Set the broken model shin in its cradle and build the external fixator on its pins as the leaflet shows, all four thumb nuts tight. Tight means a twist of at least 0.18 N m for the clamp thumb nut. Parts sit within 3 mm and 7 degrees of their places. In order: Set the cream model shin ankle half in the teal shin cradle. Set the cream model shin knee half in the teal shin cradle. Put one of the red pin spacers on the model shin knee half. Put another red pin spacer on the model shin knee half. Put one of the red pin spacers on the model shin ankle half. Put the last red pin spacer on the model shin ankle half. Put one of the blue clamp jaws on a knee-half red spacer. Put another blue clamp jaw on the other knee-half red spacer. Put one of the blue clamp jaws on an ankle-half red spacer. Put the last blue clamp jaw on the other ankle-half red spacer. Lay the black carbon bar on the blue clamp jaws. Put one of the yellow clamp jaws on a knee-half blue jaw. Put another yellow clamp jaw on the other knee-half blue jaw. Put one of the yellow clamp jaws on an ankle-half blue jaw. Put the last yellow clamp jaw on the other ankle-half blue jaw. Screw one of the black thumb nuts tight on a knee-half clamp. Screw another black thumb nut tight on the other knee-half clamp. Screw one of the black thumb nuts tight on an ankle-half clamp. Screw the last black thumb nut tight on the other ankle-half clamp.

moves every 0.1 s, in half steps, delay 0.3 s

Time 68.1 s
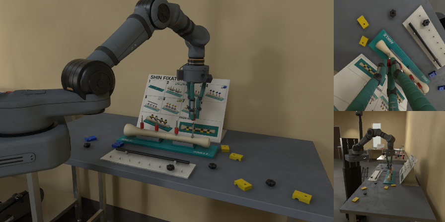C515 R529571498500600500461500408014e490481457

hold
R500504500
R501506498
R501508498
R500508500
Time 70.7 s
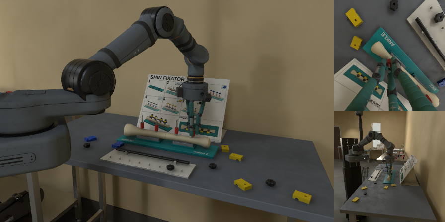C515 R529588498500600500461500408025e493487460

R500488500
R500468500
R498448499
R496432501
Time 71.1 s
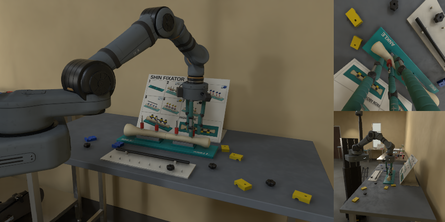C515 R529588498500600500461500408035e493487460

R480432502
R457450502
R428472504499502502518
R405488505
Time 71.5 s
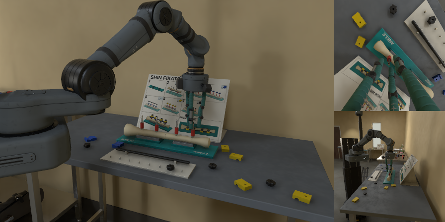C515 R528575498500600501461501408035e489480457

R392500506497504501500
R389506507
R389508507499504502500
R387510507499504502500
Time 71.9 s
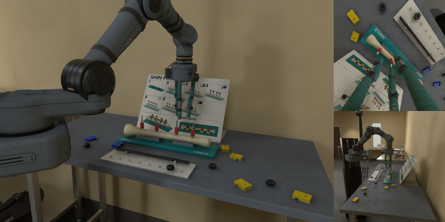C515 R511570499500600501459501409046e477471455

R387512507499504502500
R389518507
R392526506500502500500
R395534503500504500500e455502514
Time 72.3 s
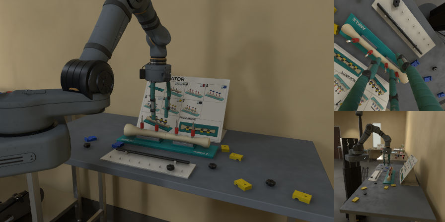C515 R486572501500600500457500410053e465466455

R404544502499504502500
R416556502499504502500
R437562503
R463560504
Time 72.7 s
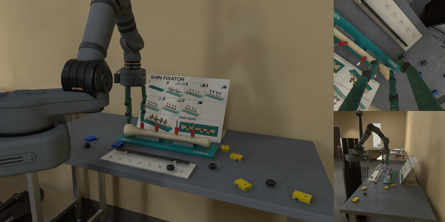C515 R461580502501600500454501411053e454466459

R483546500
R494528498
R500514500
hold
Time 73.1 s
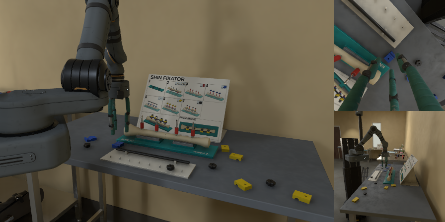C515 R451591503501600500453500412053e450471468

hold
hold
hold
R500518500
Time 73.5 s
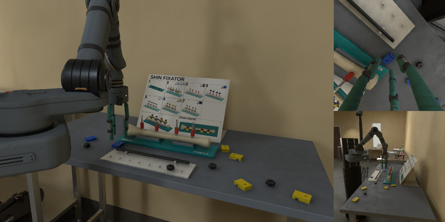C515 R451594503500600500453500412053e450472469

R502534501500502500500
R502540501
R501538503
R499528502
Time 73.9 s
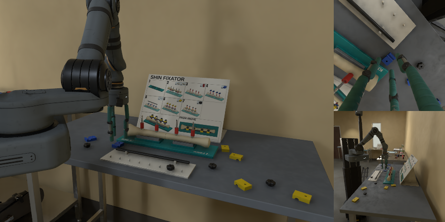C515 R451598503500600500453500412053e450474471

R498516499
hold
hold
R500500500
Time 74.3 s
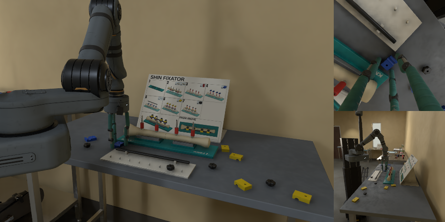C515 R451604503500600500452500412053e450478475

R500500500499500502475
hold
R502500501500500500500
hold
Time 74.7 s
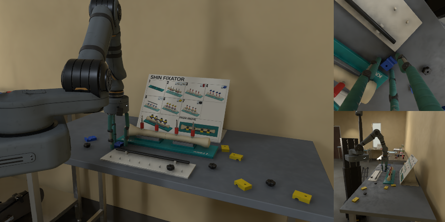C515 R451604503500600500452500412052e450479475

hold
hold
hold
hold
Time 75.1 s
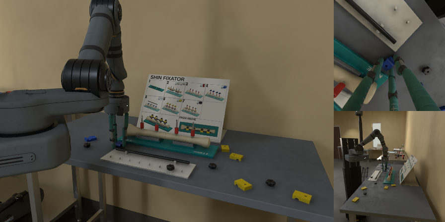C515 R451604503500600500452500412036e451479475

hold
hold
R500484500
R500462500
R504436501500496500490
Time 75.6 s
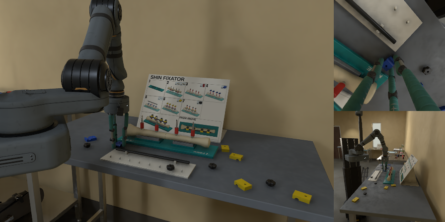C515 R451604503500600500452500412035e451479475

R509416505500494500500
R518408510500494500500
R529410519498494499500
R547422529498492499500
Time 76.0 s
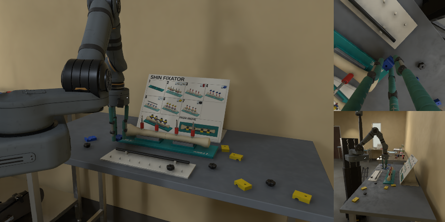C515 R452591504500600501454500411035e451471467

R561434538498492499500
R570456542500492500500
R572476542501494498500
R560492534
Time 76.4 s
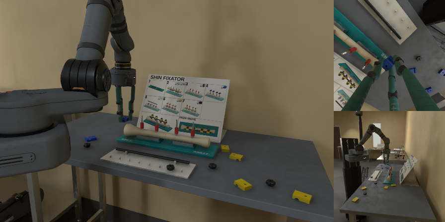C515 R461574509500600500460500409035e454466462

R541502523501498498500
R519508511
R506510502
R500506500
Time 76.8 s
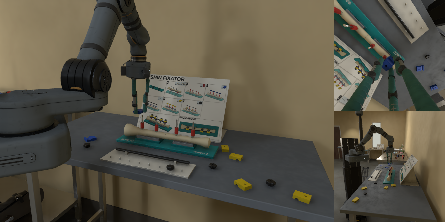C515 R474571516500600500462500407035e460470466

hold
hold
hold
R498504499
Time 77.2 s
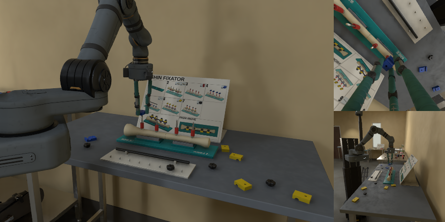C515 R474572517500600500463500407035e460471467

R499506497499498502500
R499506497
R500504500
R500504500
R499506502
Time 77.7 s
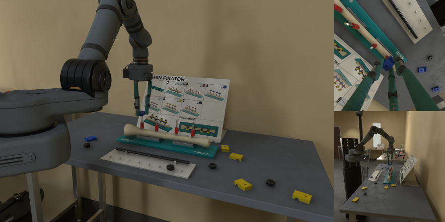C515 R474573517499600500464500407035e460471467

R500506500
R500506500
R500508500
R500510500
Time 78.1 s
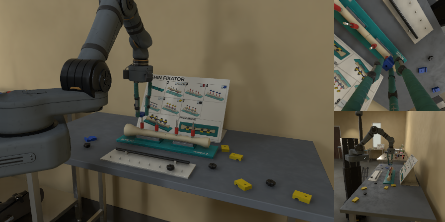C515 R474574517499600500464500407035e461471467

R500510500
R500510500
R500510500
R500510500
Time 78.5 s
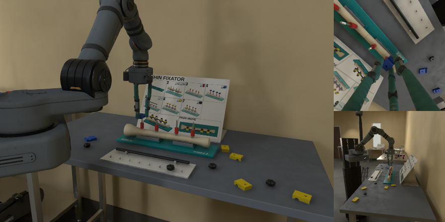C515 R474576517499600500463500407035e461472468

R500510500
R500508500
R501508498
R501510498
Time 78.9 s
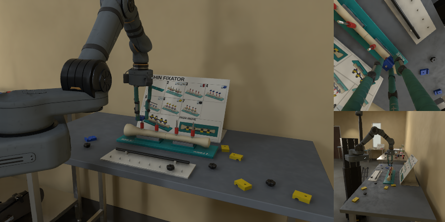C515 R474579517499600500464500407035e461473469

R500510500
R500510500
R500510500
R498510499
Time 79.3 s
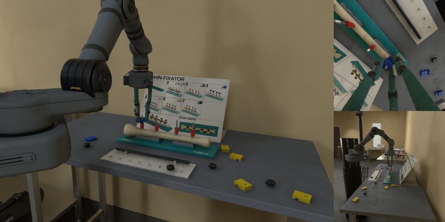C515 R474581517499600500464500407035e461474470

hold
hold
R500500500500500500517
hold
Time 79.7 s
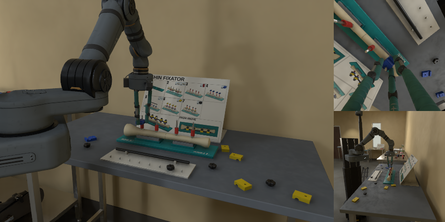C515 R474582517500600500463500407035e462474470

hold
R500500500
hold
hold
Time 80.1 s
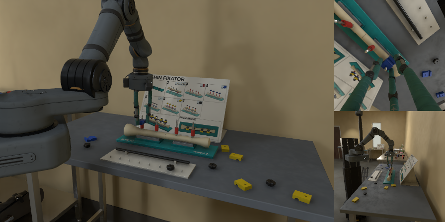C515 R474582517500600500463500407050e462474470

R500496500
R500480500
R498460499
R490452499
R478454501500504500500
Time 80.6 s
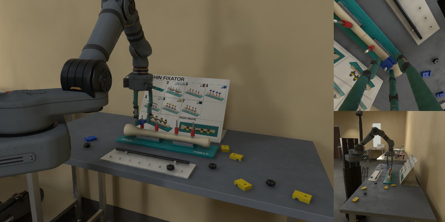C515 R474582516500600500463500407052e461474469

R450470504498510499500
R420488504498518499500
R401502505498524499500
R396508506500528500500
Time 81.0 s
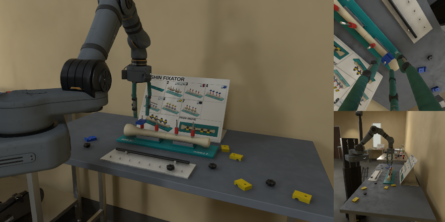C515 R471572517500600501461501408052e457469466

R392512504499530502500
R392516504499530502500
R394526505500530500500
R396538506500530500500
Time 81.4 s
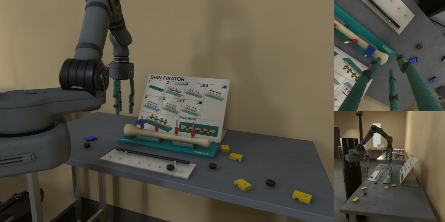C515 R449572518500600500445500417052e445467468

R409554504500528500500
R427566504502526501500
R455564501501518503500
R478552501501510503500
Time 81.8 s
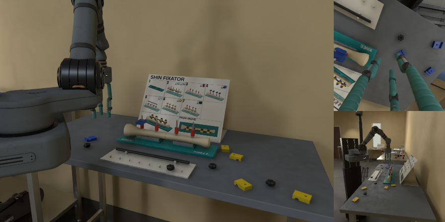C515 R426579519501600500427500431052e432470475

R494536500
R500520500
R502508501
hold
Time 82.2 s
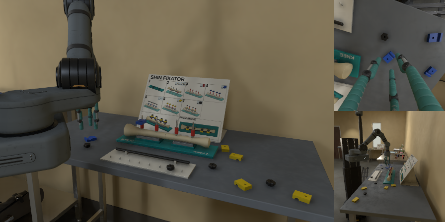C515 R417592519500600500420500440052e427476481

hold
R502516501
R501534503500502500500
R501542503
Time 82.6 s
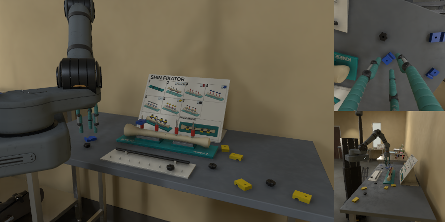C515 R417594519500600500420500440052e428476481

R500540500
R501528498
R500514500
R500506500
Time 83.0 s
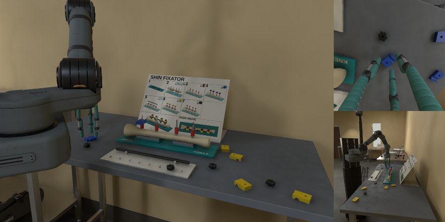C515 R418602520500600500419500441052e427481485

hold
R500500500
R500500500500500500475
hold
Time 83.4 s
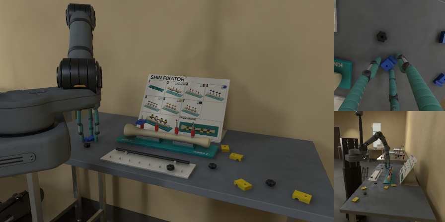C515 R418604520500600500419500441052e427483486

hold
hold
hold
hold
hold
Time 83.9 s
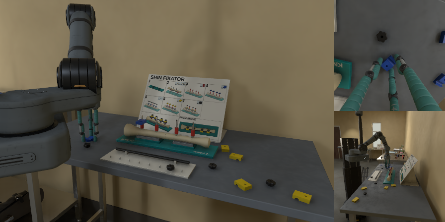C515 R418604520500600500419500441037e427483486

hold
hold
hold
R500480500
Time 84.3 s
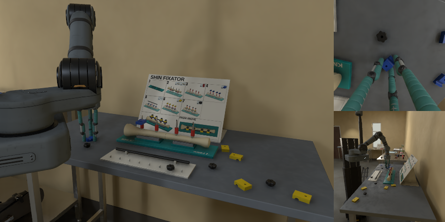C515 R418604520500600500419500441035e427483486

R503456499500498500500
R514432496500494500500
R527416495498490499500
R549418494498484499500
R570426493498480499500
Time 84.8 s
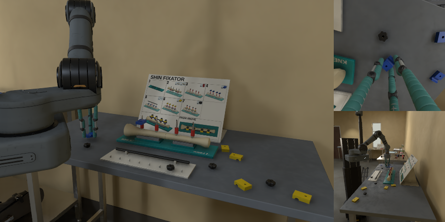C515 R419595519500600501421500439035e428477481

R588440491498478499500
R598450488500478500500
R603464485500478500500
R603472485498476499500
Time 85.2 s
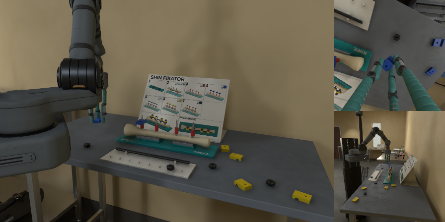C515 R433579518500600500430500429035e438469471

R604478488498476499500
R606484489501478498500
R607490487501478498500
R607494487501478498500
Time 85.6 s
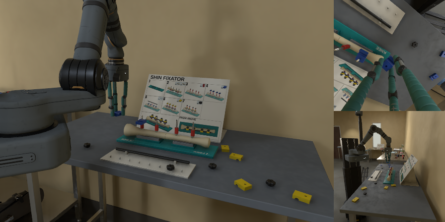C515 R455572514499600500444499417035e451467465

R602496487500480500500
R595498489500484500500
R577500493501490498500
R553504495
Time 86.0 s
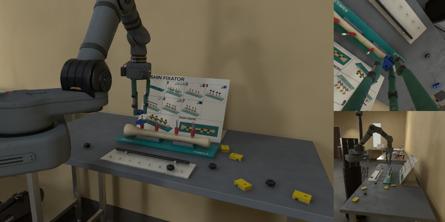C515 R478570511499600500458500409035e462469462

R526508499
R507512498
hold
hold
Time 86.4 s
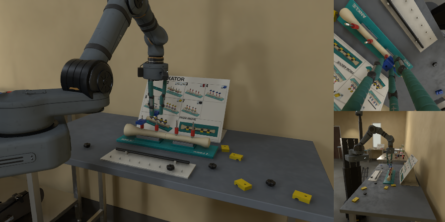C515 R490571510499600500462500407035e469471462

R500500500500498500500
hold
hold
hold
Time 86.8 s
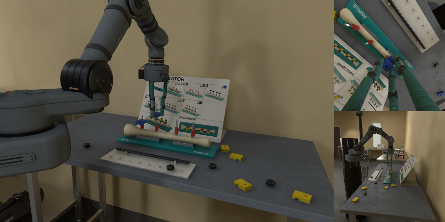C515 R490572510500600500462500407035e469471462

R500504500
R500508500
R500510500
R500508500
R500506500
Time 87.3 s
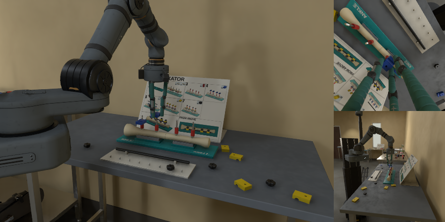C515 R490573510500600500463500407035e469472463

R500506500
R500508500
R500510500
R500510500
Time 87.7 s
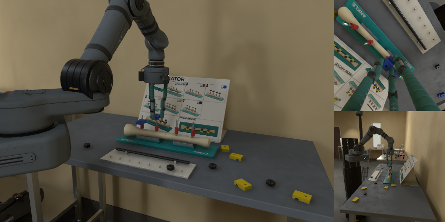C515 R490575510500600500463500407035e469472463

R500510500
R500510500
R498510499
R500510500
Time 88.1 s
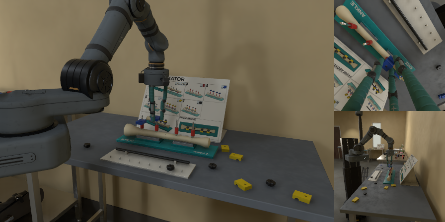C515 R490577510500600500463500407035e470473464

R500510500
R500510500
R500510500
R500508500
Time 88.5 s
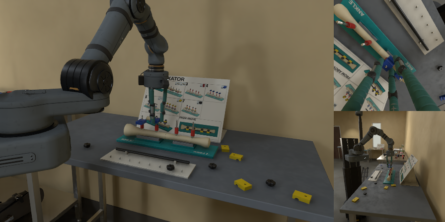C515 R490579510500600500463500407035e470474465

R500508500
R500510500
R500510500
hold
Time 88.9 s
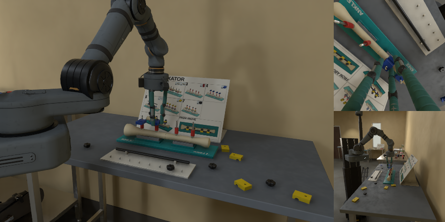C515 R490581510500600500463500407035e470475465

hold
R500502500500500500517
hold
hold
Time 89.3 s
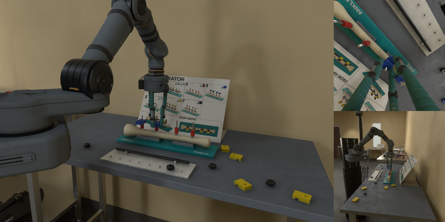C515 R490583510500600500463500407035e471475466

hold
hold
hold
R500496500
